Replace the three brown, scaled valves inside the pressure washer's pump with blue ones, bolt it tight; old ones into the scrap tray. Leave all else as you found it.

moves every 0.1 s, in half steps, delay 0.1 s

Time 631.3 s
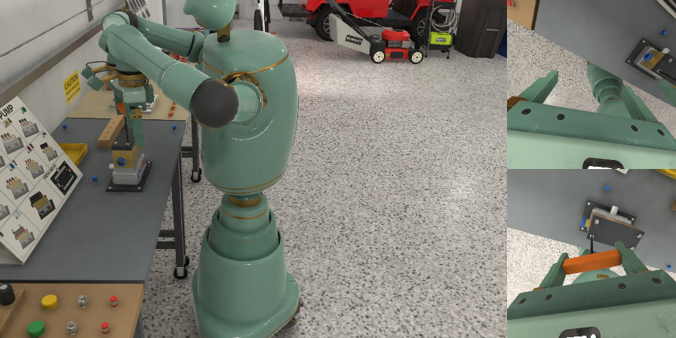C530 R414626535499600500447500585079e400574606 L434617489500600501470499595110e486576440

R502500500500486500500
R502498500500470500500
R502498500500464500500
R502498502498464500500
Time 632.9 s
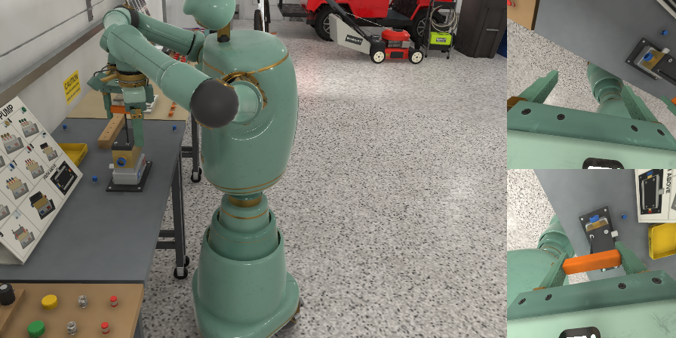C530 R414626535499600499400500506079e401570606 L434617489500600501470499595110e486576440

hold
R502498500
hold
R502492500
R502486500
R502480500
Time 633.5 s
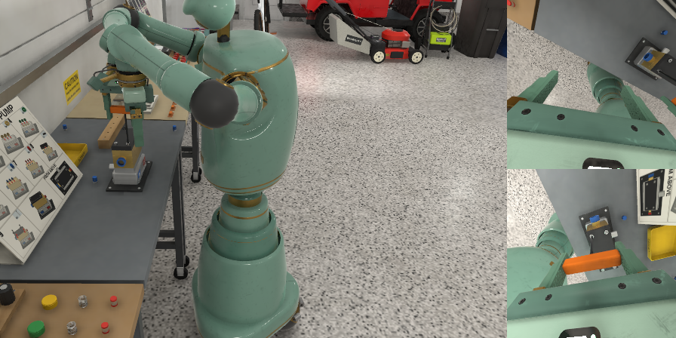C530 R414626535500600500400500505079e401570606 L434617489500600501470499595110e486576440

R502478502
R500490502500506500500
R496498501500512500500
R494500499500520500500
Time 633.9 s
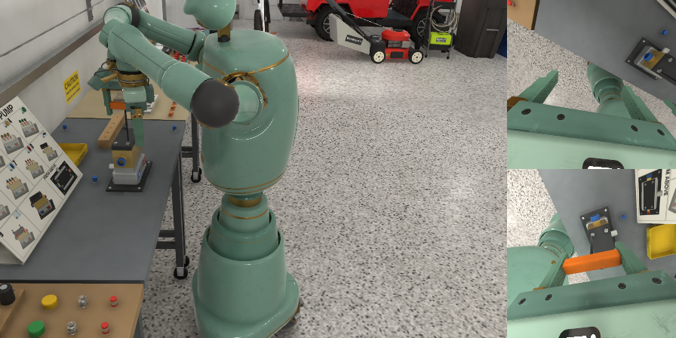C530 R414623535500600499400500507079e402569606 L435617489500600501470499595110e486576440

R492498500500526500500
R490498500500530500500
R490498500500532500500
R492498500500534502500
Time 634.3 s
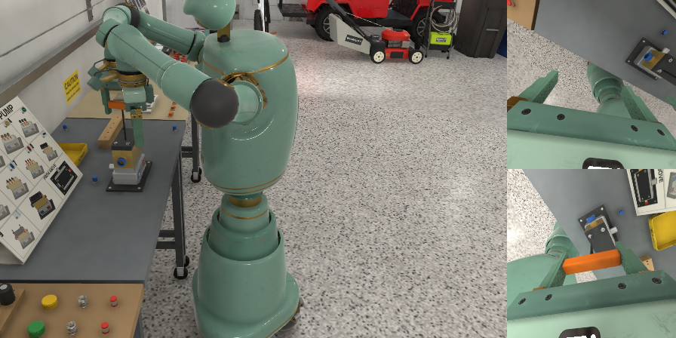C530 R412623535500600499403500525079e401569606 L434617489500600501470499595110e486576440

R492500501500534502500
R490500502500534500500
R490500500500534500500
R490500500500532500500
